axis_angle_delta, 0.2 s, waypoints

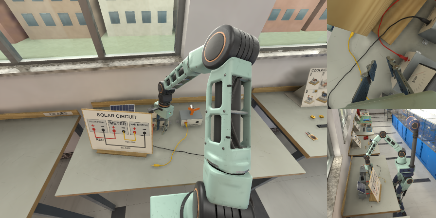R 464 106 90, -16 13 -98, 72 69 -3, 38. Base. Camera 1 128 728, 70 -6 -71, -9 -100 0

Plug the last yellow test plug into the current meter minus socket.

position: -3.0 -2.2 0.1; rotation: -0.23 -0.05 -0.97 9.0
base: 0.0 0.0 0.0
